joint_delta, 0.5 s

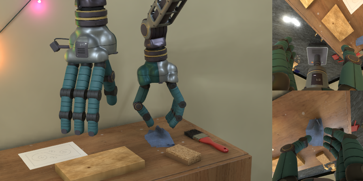R joints -9 59 -54 84 31 49 112, 704 -491 77, -5 -2 -100, -91 -41 6, 50, tips 0 -40 232, 37 38 234, 0 38 234, -37 38 234. L joints -26 47 -12 79 -12 60 114, 757 -7 273, 0 0 -100, 0 -100 0, 202, tips 0 120 232, 37 -117 234, 0 -117 234, -37 -117 234. Torso joints 134. Camera 294 1078 677, 29 -91 -29, -95 -30 -3

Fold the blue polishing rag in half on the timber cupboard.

R447506494555515476558499t500499500i500499500m500499500r500500500 L500499500501500499501500
